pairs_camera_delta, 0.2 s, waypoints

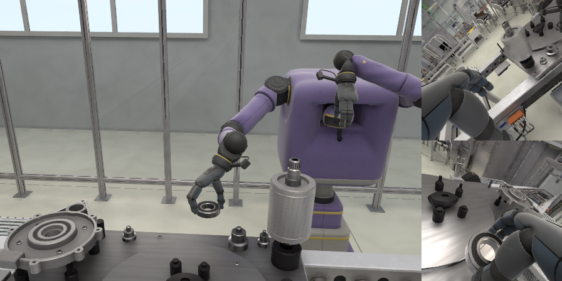R -8 189 1007, 3 99 11, -93 6 -36, 64, tips 17 1 106, 26 81 107, 7 81 107. L 427 -72 1151, -1 94 34, 6 -34 94, 83, tips 17 11 104, 26 -92 107, 7 -92 107. Camera 1532, 1 -94 -34

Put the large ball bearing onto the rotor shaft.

R: position x=+23 y=-41 z=-24 rotation rx=+0.1 ry=-6.8 rz=-2.5 grip=-15 thumb thumb_x=+1 thumb_y=+29 thumb_z=-2 index index_x=+0 index_y=-21 index_z=-2 middle middle_x=+0 middle_y=-11 middle_z=+0 | L: position x=+0 y=+0 z=+0 rotation rx=-0.1 ry=+0.0 rz=+0.1
